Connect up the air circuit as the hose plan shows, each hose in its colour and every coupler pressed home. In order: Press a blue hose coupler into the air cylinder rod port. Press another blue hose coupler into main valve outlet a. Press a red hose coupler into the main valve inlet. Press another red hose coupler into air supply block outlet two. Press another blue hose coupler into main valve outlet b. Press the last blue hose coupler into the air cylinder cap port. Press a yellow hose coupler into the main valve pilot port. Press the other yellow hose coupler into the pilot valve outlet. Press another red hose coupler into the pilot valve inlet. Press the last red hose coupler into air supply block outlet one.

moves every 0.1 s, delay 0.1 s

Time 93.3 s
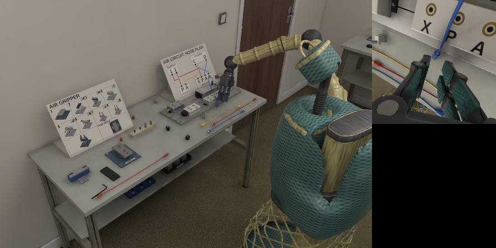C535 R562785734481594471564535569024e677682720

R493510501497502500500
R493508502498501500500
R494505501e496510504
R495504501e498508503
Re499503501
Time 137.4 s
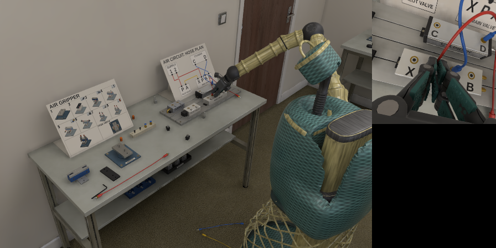C535 R550781745459581541571501570005e675670712

hold
hold
hold
hold
hold
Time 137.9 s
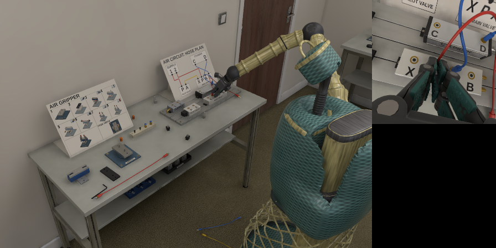C535 R550781745459581541571501570005e675670712

hold
hold
hold
hold
hold
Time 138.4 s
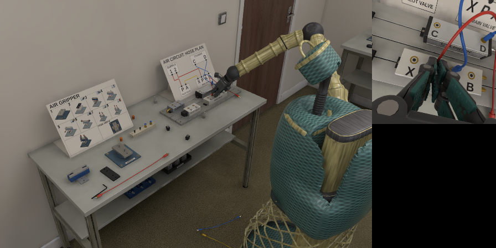C535 R550781745459581541571501570005e675670712

hold
hold
hold
hold
hold
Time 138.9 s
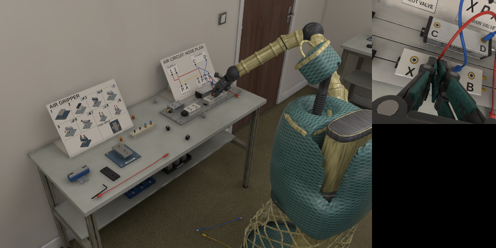C535 R550781745459581541571501570005e675670712

hold
hold
hold
hold
hold
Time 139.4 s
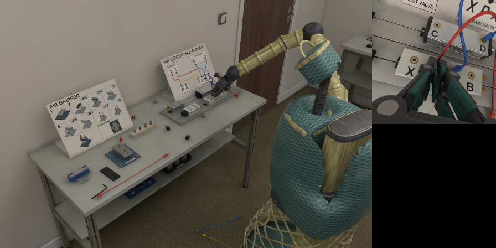C535 R550781745459581541571501570005e675670712

R500499499500500500518
hold
hold
R500500500
R501497499
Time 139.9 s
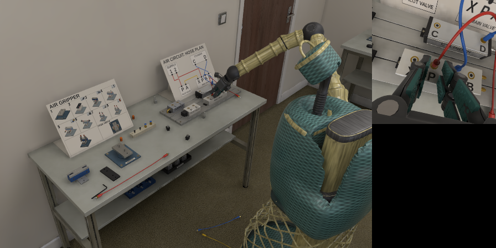C535 R550780745459581541571501570024e675670712

R504492496
R509484492499499498500
R514475489497499495500
R517472494493498491500e521495499
R519476503488497485500e520510509
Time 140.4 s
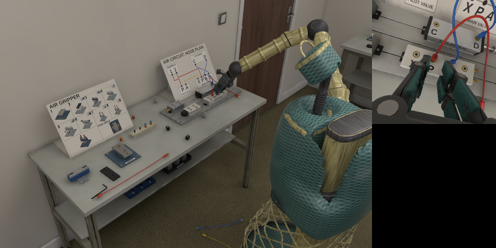C535 R555772741462584539571499571024e679665710

R522483512484497480500e510516511
R524486517482496478500e498518511
R525488520481495477500e489519511
R527492523480496477500e479519510
R528499525480496477500e471520509
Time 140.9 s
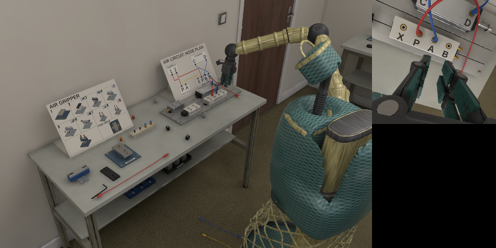C535 R568763750495599510564496576024e683672715

R529505526481495476500e466525510
R528512526482495476500
R527522525482496477500
R525530522483497478500
R521537517486497481500
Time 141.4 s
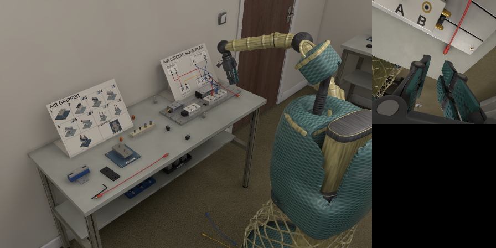C535 R583770764536590477557498582024e665686720

R515537511490497486500e463528501
R508528505e473511497
R503516501499499497500
R501507500
R501503501
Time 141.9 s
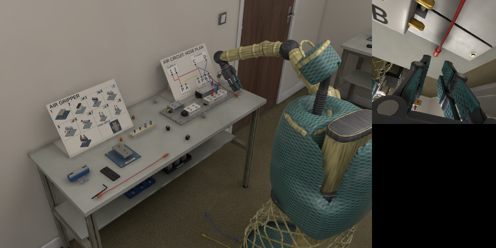C535 R588784768551580468554499584024e650698720

R500501500501500500500
hold
hold
hold
hold
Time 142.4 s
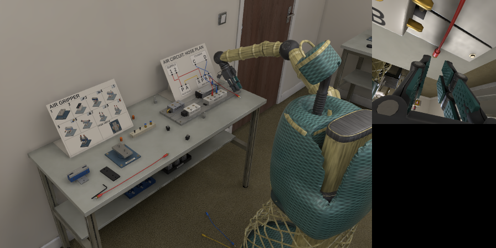C535 R588784768551580469554498584024e650698720

hold
hold
hold
hold
hold
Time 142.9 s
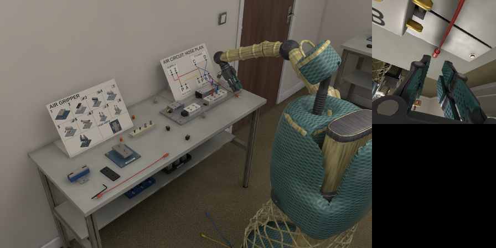C535 R588785768551580468554498584024e650698720

hold
hold
hold
hold
hold
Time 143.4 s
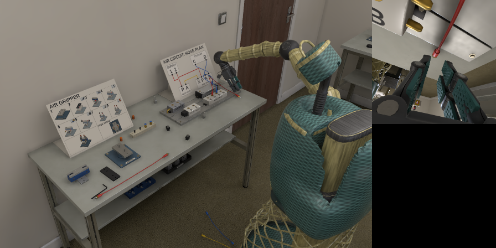C535 R588784768551580468554498584024e650698720

hold
hold
hold
hold
hold
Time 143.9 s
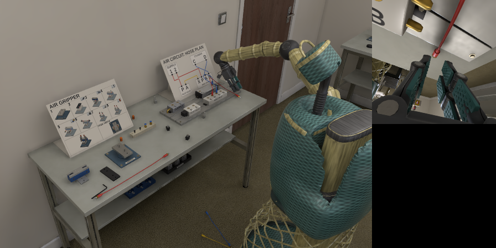C535 R588784768551580468554498584024e650698720

R501504498
R503509497499501500492
R502512498
R500512499499501500500
R498510499
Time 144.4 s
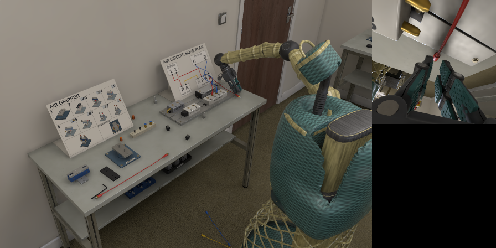C535 R589789767551579467555499583016e651699721

R498507500
R499504500
hold
R499503500500500500484
hold
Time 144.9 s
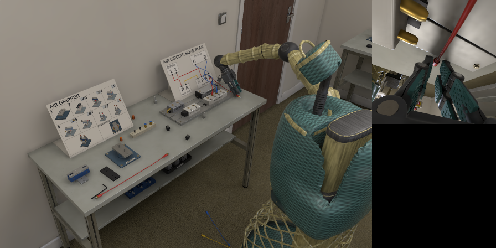C535 R589791767551579467556499583016e650701721

R499503500
hold
hold
hold
hold
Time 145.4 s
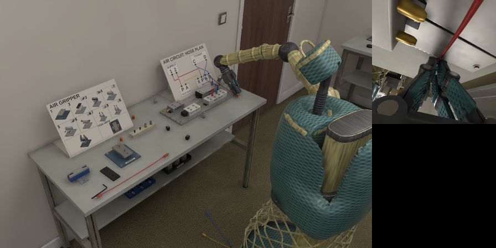C535 R589791767551579467556499583005e649701721

hold
hold
hold
hold
hold
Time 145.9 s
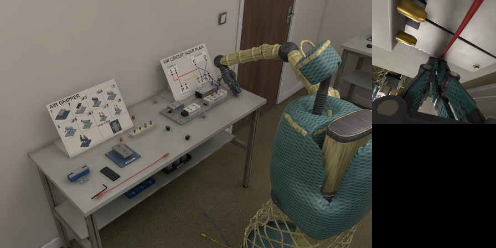C535 R589791767551579467556499583005e649701721

hold
hold
hold
hold
hold
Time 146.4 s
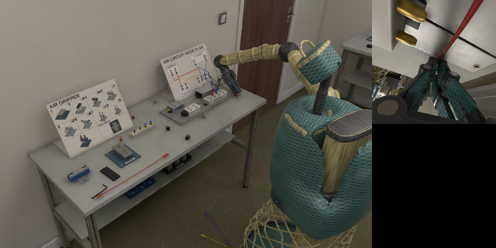C535 R589791767551579467556499583005e649701721

R495498498500504501500
R491493495500508502500
R481482485500512501500
R471470474500514501500e496487494
R462466467502510502500e492481491
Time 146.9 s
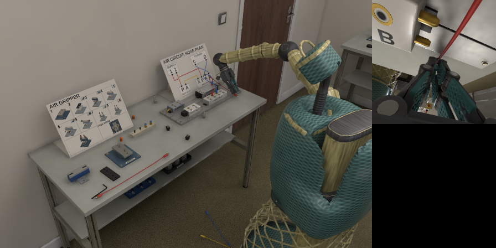C535 R583786763545580460566500575005e649700721

R457469463505505503500e488476487
R453474463509502506500e488470483
R451478464513502509500e491466481
R450480466516502511500e492466480
R449483468517502512500e490467478
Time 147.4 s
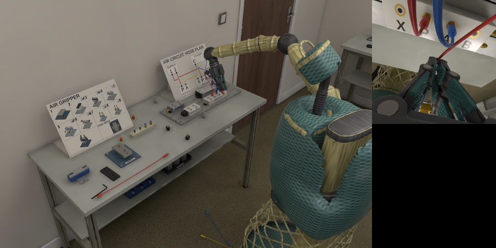C535 R559771744533590471572496569005e644686713

R447487470518502513500e488469477
R446489472518502514500e485471475
R445491476519502515500e483474474
R444494479519503516500e480477472
R444497482520503517500e476478469
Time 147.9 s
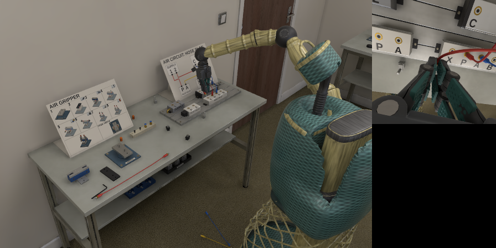C535 R530765729509600502577492564005e635670700

R444500484520504517500e473480465
R445502488520505518500e468483461
R446506492521505518500e462486456
R453511497521505518500
R462515499518505516500
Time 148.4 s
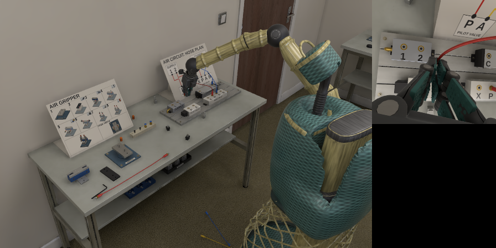C535 R501767722481591537584495554005e619662680

R477512500512503511500e471499464
R491508501506502506500e487502486
R499503503
hold
hold
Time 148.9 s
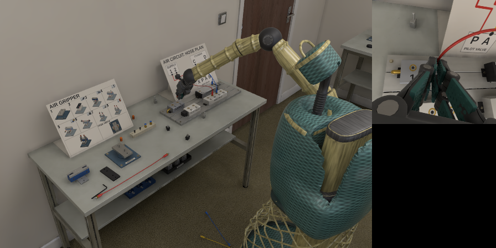C535 R493772722471581551587500549005e606661666

hold
hold
R500500500
hold
hold
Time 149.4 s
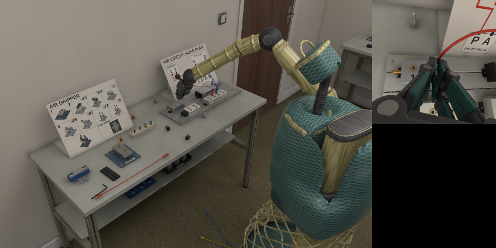C535 R493772722471581551587500549005e606661666

hold
hold
hold
hold
hold
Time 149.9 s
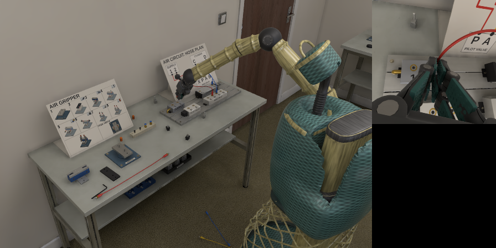C535 R493772722471581551587500549005e606661666

hold
hold
hold
hold
hold
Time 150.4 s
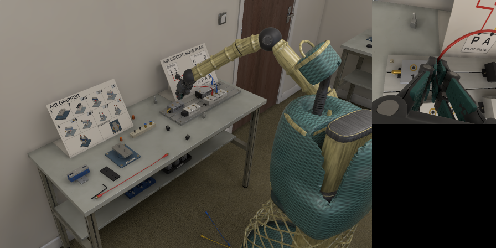C535 R493772722471581551587500549005e606661666

hold
hold
hold
hold
hold
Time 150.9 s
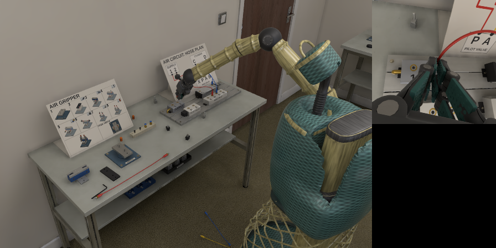C535 R493772722471581551587500549005e606661666

hold
hold
hold
hold
hold
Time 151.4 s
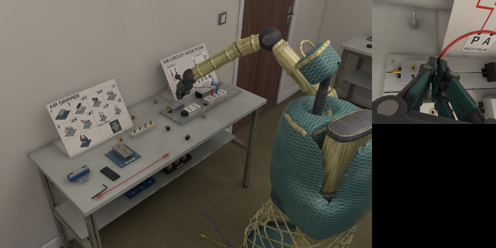C535 R493772722471581551587500549005e606661666

hold
hold
hold
R500501500
R501504499e499503502
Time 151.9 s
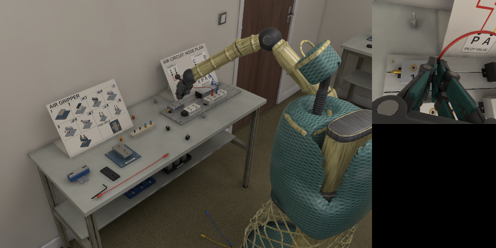C535 R493772722471581551587500549005e606661666

R501509499501500499500e499505505
R501512500e499508508
R500513500e499508508
R500511500e498506504
R500507500e498503501
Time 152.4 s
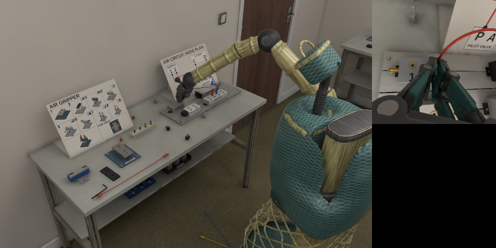C535 R493777722472581551587499549005e606664669

R500506499
R501506500
R500505500
R500504500
hold
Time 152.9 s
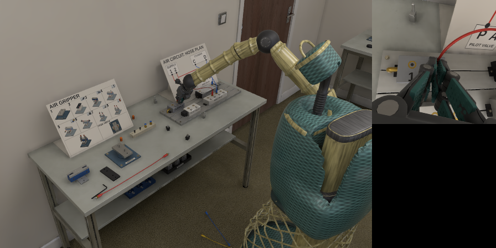C535 R493779722472580552587499549004e604665668

hold
hold
hold
hold
hold
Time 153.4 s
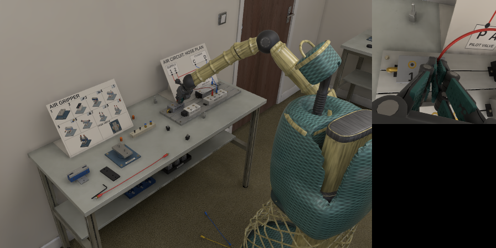C535 R493779722472580552587499549004e604665668

hold
hold
hold
hold
hold
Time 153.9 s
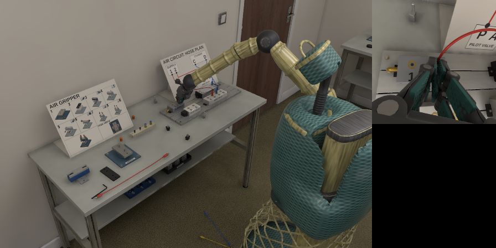C535 R493779722472580552587499549004e604665668

hold
hold
hold
hold
hold
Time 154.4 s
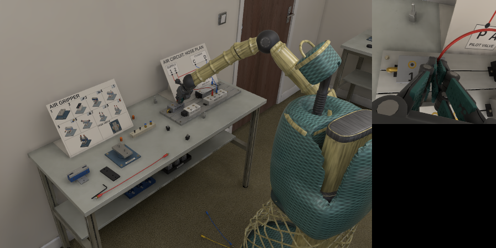C535 R493779722472580552587499549004e604665668

hold
hold
R500507500e501505507
R500510500e502508511
R500513500e502510513
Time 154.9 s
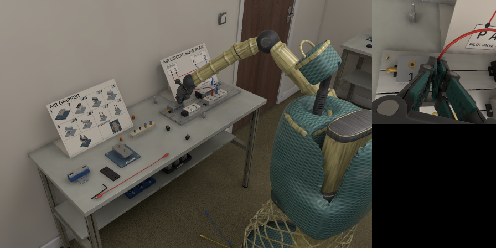C535 R493780722471580553587499549004e605665669

R500515500e502511513
Re501510511
R500509500
R500504500
R500499500
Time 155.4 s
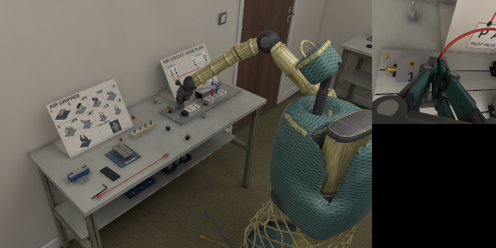C535 R493781722471579553587499549005e605667671

R500498500
hold
hold
hold
hold
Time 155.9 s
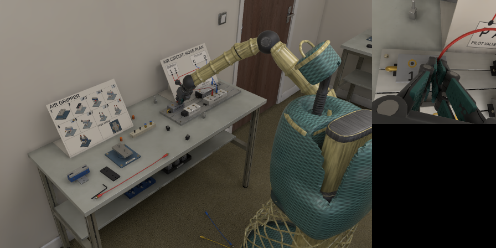C535 R493781722472581551587498549005e606667673

hold
hold
hold
hold
hold
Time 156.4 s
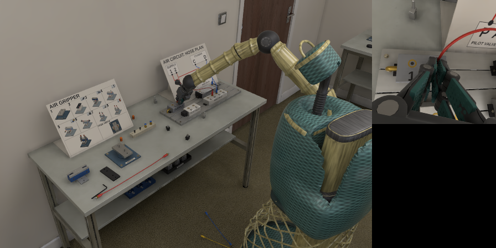C535 R493781722472581551587499549005e606667673

hold
hold
hold
hold
hold
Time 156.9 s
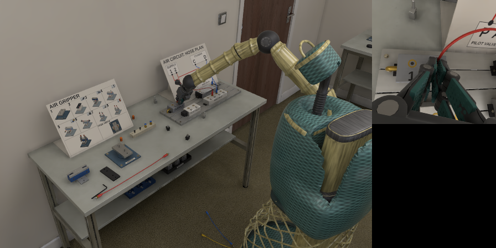C535 R493781722472581551587499549005e606667673

hold
hold
hold
hold
hold
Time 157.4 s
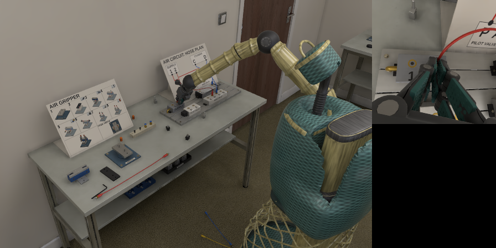C535 R493781722472581551587499549005e606667673

hold
hold
hold
hold
hold
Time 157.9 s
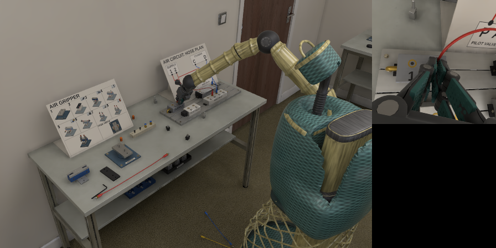C535 R493781722472581551587499549005e606667673

hold
hold
hold
hold
hold
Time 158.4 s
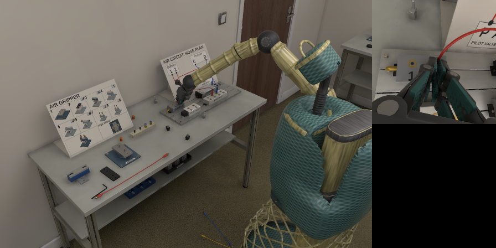C535 R493781722472581551587499549005e606667673

hold
hold
hold
hold
hold
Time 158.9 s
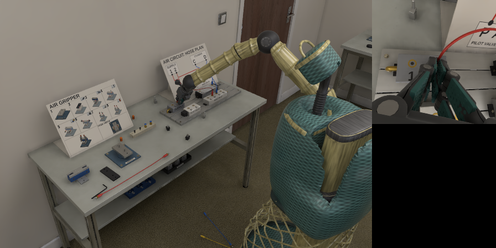C535 R493781722472581551587499549005e606667673

hold
hold
hold
hold
hold
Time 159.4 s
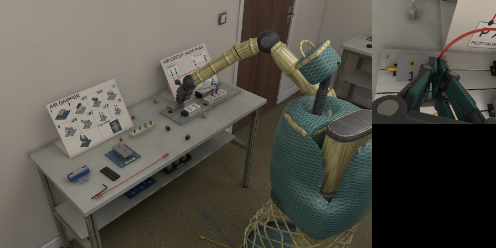C535 R493781722472581551587499549005e606667673

hold
hold
hold
R500499500500500500518
hold
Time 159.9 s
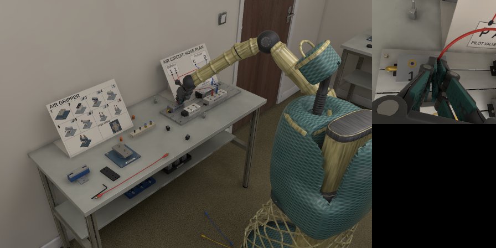C535 R493781722472581551587499550005e606667673

hold
hold
R501498498
R503492494501500500500
R507485489
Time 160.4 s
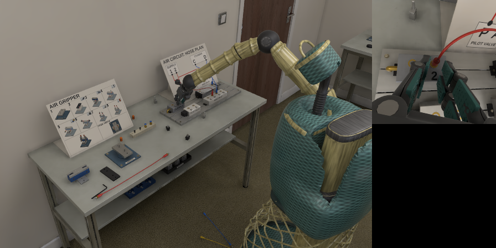C535 R493780721472581551587498549024e606667673

R512476482e513478491
R522473477498499499500
R536475471495498496500
R548479468492497494500e544469508
R553484466490496493500e550475517
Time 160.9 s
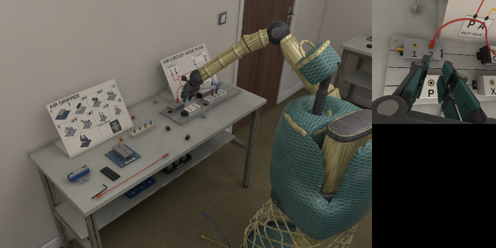C535 R506768709474584548586497551024e616654668

R555488468489496492500e551481520
R556491468488496491500e551486521
R556492467488496491500e550490521
R556493467488496492500e549493521
R556494467488495491540e548495520
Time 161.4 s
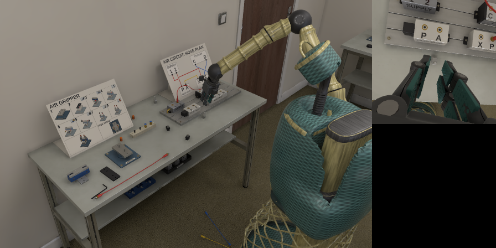C535 R536762692483594530581496559024e642643677

R557495467488495491540e546498519
R557497467488496491540e546501518
R557498467488496491540e544504518
R557499467488495491527e542506517
R557500467488495491500e541507516
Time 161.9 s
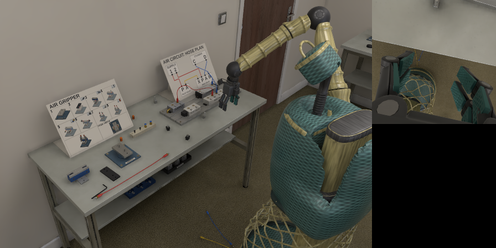C535 R566761674495599509575497566082e667641686

R555501468489496492500e538507514
R550502471491497493500e534505510
R539502477493498495500e525504506
R521501486e514502503
R508500494e505501501
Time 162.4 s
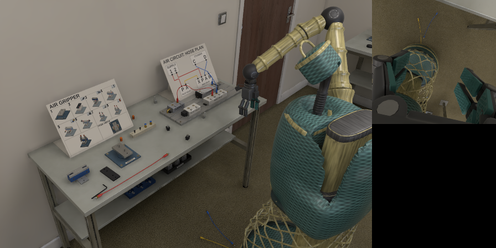C535 R592761660505600495571500570090e687643691

hold
hold
hold
hold
hold
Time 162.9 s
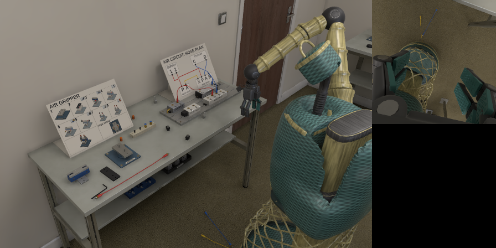C535 R593762659506600494571500570090e688643691

hold
hold
hold
hold
hold
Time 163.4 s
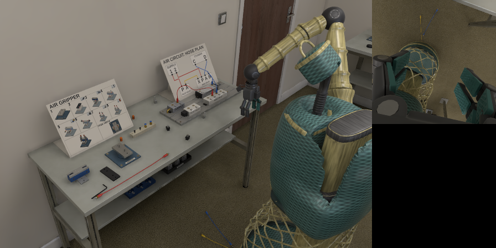C535 R593762659506600494571500570090e688643691

hold
hold
hold
hold
hold
